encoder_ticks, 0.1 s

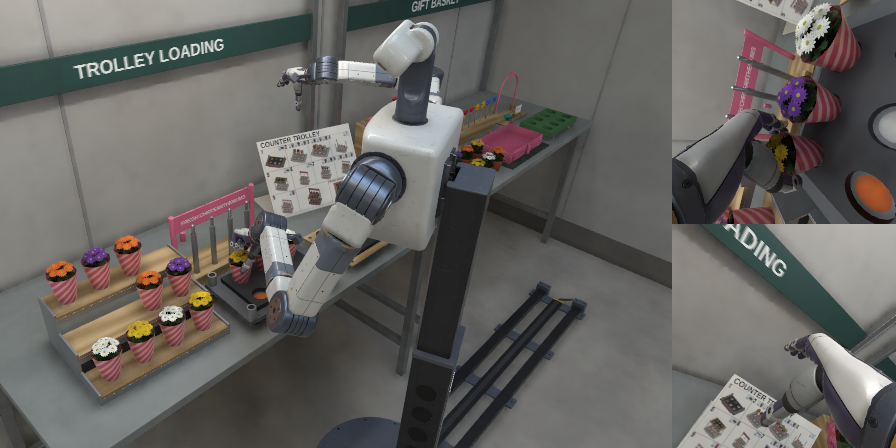R joints 88 82 -82 114 -145 69 -109, 578 -480 485, 37 -21 -91, 78 -45 43, 96, tips 15 -12 123, 21 106 124, 4 106 125, -13 107 122, -28 104 102. L joints 20 14 -53 100 0 -64 -2, 502 -7 129, 34 26 -90, -61 79 0, 66, tips 14 -5 124, 24 -85 125, 6 -87 125, -10 -43 56, -22 -42 51. Torso joints 933. Base. Camera -211 1174 1132, 29 -80 -53, -93 -37 6
3053,2978,1114,3347,400,2833,807,96,15,-12,123,21,106,124,4,106,125,-13,107,122,-28,104,102,2277,2203,1440,3181,2048,1324,2027,66,14,-5,124,24,-85,125,6,-87,125,-10,-43,56,-22,-42,51,933,0,0,2048

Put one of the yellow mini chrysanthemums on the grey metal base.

3053,2978,1114,3347,400,2833,807,96,15,-12,123,21,106,124,4,106,125,-13,107,122,-28,104,102,2277,2203,1440,3181,2048,1324,2027,81,15,2,124,24,-95,125,6,-95,125,-10,-43,58,-22,-41,52,933,0,0,2048
